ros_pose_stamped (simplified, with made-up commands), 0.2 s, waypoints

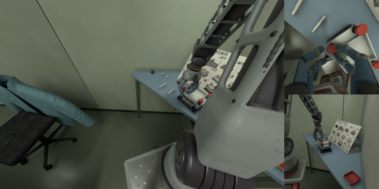R 640 -229 111, 0 0 -100, -35 -94 0, 36, tips 18 -27 147, 18 26 147, -18 21 147, -18 -21 146. Base. Camera 307 166 527, 66 -21 -73, -30 -95 0
pose: {position: {x: 0.6400, y: -0.2292, z: 0.1110}, orientation: {x: 0.984, y: -0.177, z: 0.001, w: 0.001}}
gripper: {position: 0.0362}
thumb: {thumb_x: 0.0181, thumb_y: -0.0266, thumb_z: 0.1468}
index: {index_x: 0.0184, index_y: 0.0256, index_z: 0.1468}
middle: {middle_x: -0.0184, middle_y: 0.0207, middle_z: 0.1465}
ring: {ring_x: -0.0184, ring_y: -0.0208, ring_z: 0.1465}
base: {forward: 0.0000, left: 0.0000, turn_left: 0.000}

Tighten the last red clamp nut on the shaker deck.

pose: {position: {x: 0.6390, y: -0.2289, z: 0.1110}, orientation: {x: 0.984, y: -0.177, z: 0.001, w: 0.001}}
gripper: {position: 0.0263}
thumb: {thumb_x: 0.0181, thumb_y: -0.0206, thumb_z: 0.1468}
index: {index_x: 0.0184, index_y: 0.0206, index_z: 0.1468}
middle: {middle_x: -0.0184, middle_y: 0.0158, middle_z: 0.1468}
ring: {ring_x: -0.0184, ring_y: -0.0159, ring_z: 0.1467}
